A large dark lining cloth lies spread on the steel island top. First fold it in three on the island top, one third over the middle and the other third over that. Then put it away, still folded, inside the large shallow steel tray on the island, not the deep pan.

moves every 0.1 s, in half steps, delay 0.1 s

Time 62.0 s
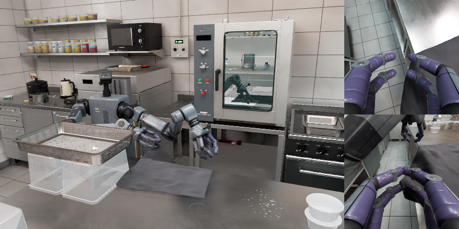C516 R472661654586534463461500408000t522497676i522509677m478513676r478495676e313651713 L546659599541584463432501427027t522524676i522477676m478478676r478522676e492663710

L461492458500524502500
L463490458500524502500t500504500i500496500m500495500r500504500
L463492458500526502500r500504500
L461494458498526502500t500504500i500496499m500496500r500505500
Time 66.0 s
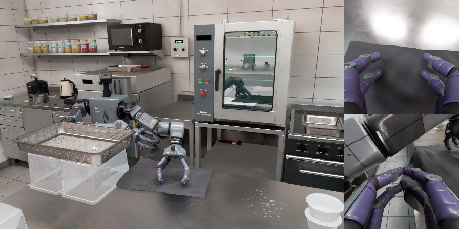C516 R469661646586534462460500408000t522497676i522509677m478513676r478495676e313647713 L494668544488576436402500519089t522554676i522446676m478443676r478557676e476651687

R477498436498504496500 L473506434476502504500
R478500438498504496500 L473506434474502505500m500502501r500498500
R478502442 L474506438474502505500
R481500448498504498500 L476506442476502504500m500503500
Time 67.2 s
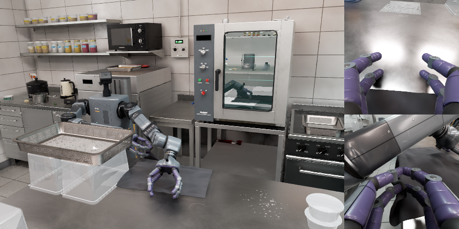C516 R460660623586529458456500410000t522497676i522509677m478513676r478495676e314638712 L484668520481552416403500523089t522554676i522446676m478446676r478554676e462652677

hold
hold
L500498502t500501500i500499500m500498499r500501499
L502492504t500503500i500496500m500495499r500504499
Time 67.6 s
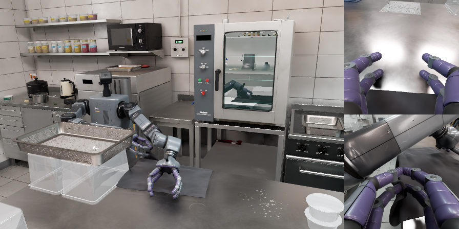C516 R460660623586529458456500410000t522497676i522509677m478513676r478495676e314639712 L484668520481551416403500523089t522555676i522446676m478446676r478554676e462652677

L503482506502500500500m500496500r500504500
L503476510t500503500i500496500m500497500r500504500
L504476516504500500500t500504500i500496500m500497500r500504500
L506482519506500499500r500503500
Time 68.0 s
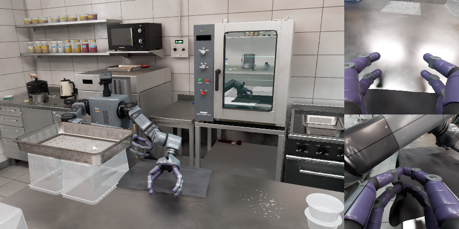C516 R461660623586530458456500410000t522497676i522509677m478513676r478495676e314639712 L484665521481552417403500523096t522557676i522442676m478442676r478558676e463651677

L510488521506500497500t500505500i500496500m500496500r500504500e522500514
Re500494500 L510494523508500497500t500502500e524498514
L511496525510500499500t500505500i500495500m500495500r500505500
L509498527510500499500t500502500i500498500m500498500r500502500
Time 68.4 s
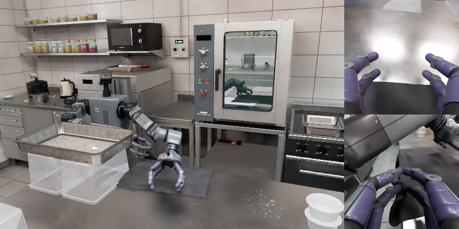C516 R461660623586530458456500410000t522497676i522509677m478513676r478495676e314638712 L486663526482557420402501522105t522562676i522438676m478438676r478562676e468651680

L511500527510500497500t500505500i500494500m500494500r500506500
L513500527510500497500t500502500i500498500m500498500r500502500
L511498527510500499500t500506500i500494500m500494500r500506500
L511498527510500499500t500502500i500498500m500498500r500502500
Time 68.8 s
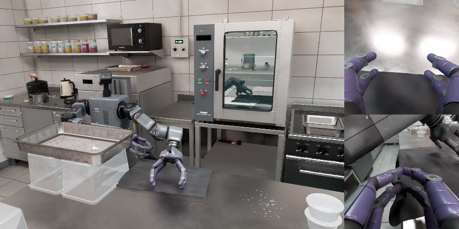C516 R461660623586530458456500410000t522497676i522509677m478513676r478495676e314638712 L489663532483563424402501522114t522567676i522433676m478433676r478567676e471651682

L511498525510500499500t500506500i500493500m500493500r500507500
L511500525510500497500t500502500i500498500m500498500r500502500
L511500527510500497500t500506500i500493500m500493500r500507500
L511498527510500499500t500502500i500498500m500498500r500502500
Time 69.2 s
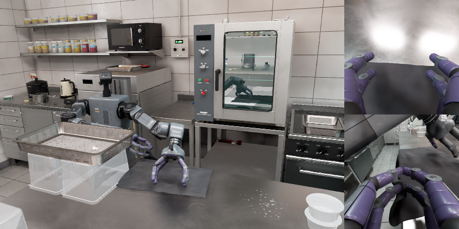C516 R460660623586530458456500410000t522497676i522509677m478513676r478495676e314638712 L492663537484568428402500522125t522572676i522428676m478428676r478572676e474651684

L511498527510500499500t500506500i500494500m500493500r500507500
L513498525510500497500t500502500i500498500m500498500r500502500
L511500525510500497500t500506500i500494500m500494500r500506500
L511500527510500499500t500502500i500497500m500498500r500502500
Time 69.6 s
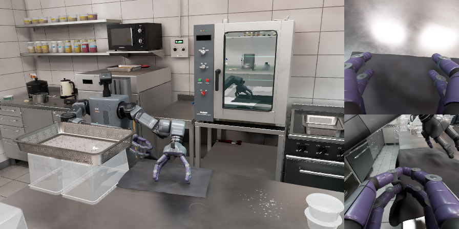C516 R461660623586530458456500410000t522497676i522509677m478513676r478495676e314638712 L494663543486573433402500521135t522578676i522423676m478422676r478578676e477650686

L511500527510500499500t500506500i500494500m500494500r500506500
L511500525510500497500t500502500i500498500m500498500r500502500
L508504521508500497500t500505500i500495500m500495500r500505500
L506512516506500499500t500502500i500497500r500502500
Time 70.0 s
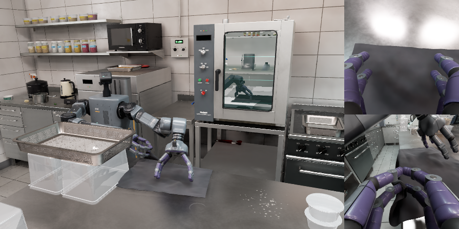C516 R461660623586530458456500410000t522497676i522509677m478513676r478495676e314638712 L497663549487578439402501521147t522583676i522417676m478417676r478583676e479649688

L503520510t500503500i500496500m500496500r500504500
L503524506502500500500t500502500r500502500
L500520502
L498514500
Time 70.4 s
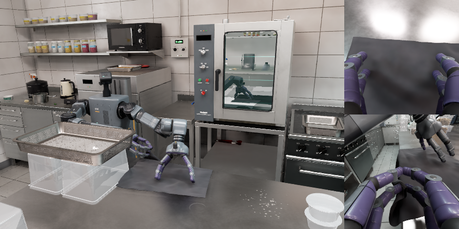C516 R461660623586530458456500410000t522497676i522509677m478513676r478495676e314638712 L498668551488580441402500521151t522587676i522412676m478412676r478587676e481650690

L498506500
Lm500501500
hold
hold
Lr500499501
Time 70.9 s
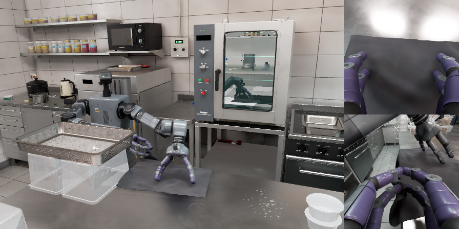C516 R460660623586530458456500410000t522497676i522509677m478513676r478495676e314638712 L498669551487580441402500521151t522588676i522412676m478412675r478588675e481650690

L498504496m500501501
L495504488498500500500
R500500500 L490502477494500501500m500502501
L484502463488500501500
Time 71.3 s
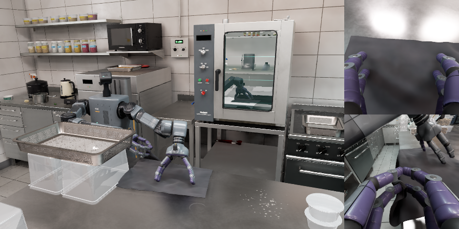C516 R460660623586529458456500410000t522497676i522509677m478513676r478495676e314638712 L498669550487579440402500521151t522588676i522412676m478411676r478588676e480650689

L479504452486502503500
L479504448484502504500
L479504452486500501500m500502501r500498500
L484504463490500501500
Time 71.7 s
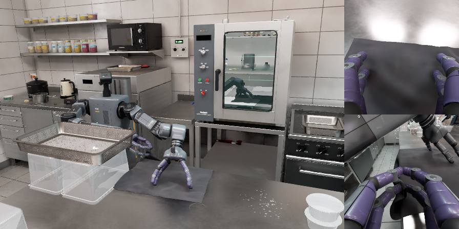C516 R461660623586529458456500410000t522497676i522509677m478513676r478495676e314638712 L493669540485573433403500522151t522588676i522412676m478412676r478588676e474651685

L490504477492500501500
L495504488m500503501
L500504496498500500500r500499501
hold
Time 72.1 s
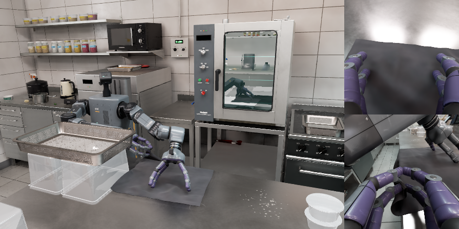C516 R461660623586529458456500410000t522497676i522509677m478513676r478495676e314638712 L492669536484570430403500522151t522588676i522412676m478413676r478587676e471651682

hold
hold
hold
hold
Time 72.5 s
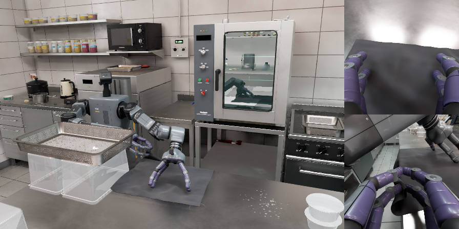C516 R461660623586529458456500410000t522497676i522509677m478513676r478495676e314638712 L492668536484569430403500523151t522588676i522412676m478413676r478588676e471651682

Lm500501500
R500500498 L497504494498500500500
R500500496 L492504485494500501500
R497500494 L487504471490500503500
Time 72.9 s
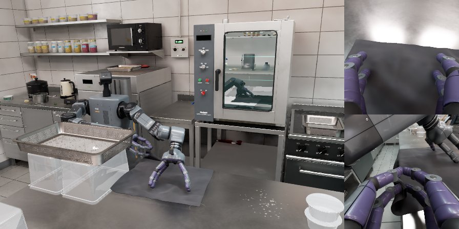C516 R461660623586529458456500410000t522497676i522509677m478513676r478495676e314638712 L491668535484569429403500523151t522588676i522412676m478413676r478588676e471651682

R495500490 L481504456482500504500
R495500488 L476504446478498504500
R495502488 L477500448478498504500r500498500
R495502490 L482490460484498504500
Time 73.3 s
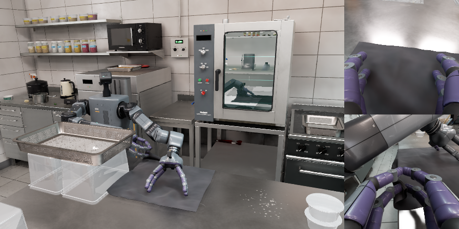C516 R460660621586529458456500410000t522497676i522509677m478513676r478495676e315636712 L487668526482559421403500523151t522588676i522412676m478413676r478587676e466651679

L492480483494496501500r500499500
R498498498 L503472514504494498500r500501500e520500514
L513474547516492496500m500499500r500502500
L519480568524492496500
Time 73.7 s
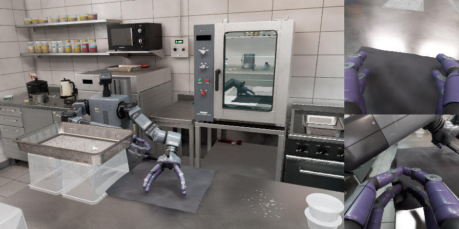C516 R459660619586529458456500410000t522497676i522509677m478513676r478495676e315635712 L487664525485558420402500519151t522588676i522412676m478414676r478586676e465651678

L522492576528492495500
L519504570528492497500
L514514555522494498500
L510522537516498498500
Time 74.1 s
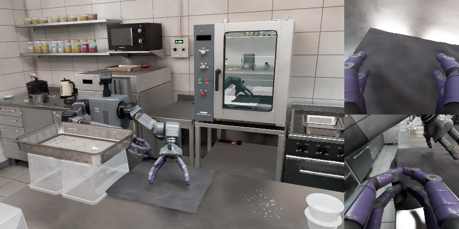C516 R459660619586529458456500410000t522497676i522509677m478513676r478495676e315635712 L491664540492572431401500513151t522587676i522412676m478413676r478587676e475652685

L506526521510500499500
R500500498 L501522510
R498500496 L496514498500500500500
R493500491500502500500 L492506485494502501500
